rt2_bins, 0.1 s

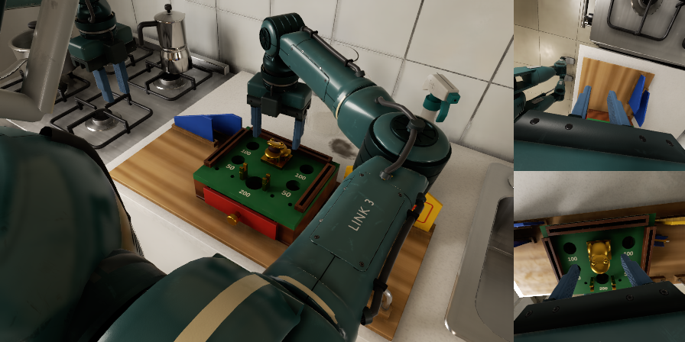R 528 4 1061, 0 0 -100, 13 -99 0, 76. L 404 314 1118, 0 0 -100, 100 0 0, 31. Base. Camera 18 -277 1515, 61 39 -69, 55 -83 2

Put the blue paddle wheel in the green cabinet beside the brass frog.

0 122 128 132 128 128 153 80 128 128 128 128 128 128 184 128 128 128
